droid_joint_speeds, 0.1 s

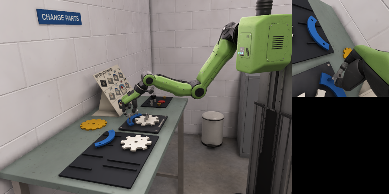R joints 27 9 87 -75 -4, 626 -257 77, 2 -19 -98, 100 -2 2, 4, tips 15 33 124, 16 60 125, 7 45 63, -10 43 56. Torso joints 785. Base. Camera 805 878 512, -23 -93 -29, -97 25 -5

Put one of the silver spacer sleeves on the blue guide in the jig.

[-0.04, 0.00, -0.03, 0.07, 0.01, 1.00, 0.000, 0.000, 0.000, 0.000, 0.000, 0.000, 0.000, 0.000, 0.000, 0.000, 0.000, 0.000, 0.000, 0.000, 0.000, 0.00]
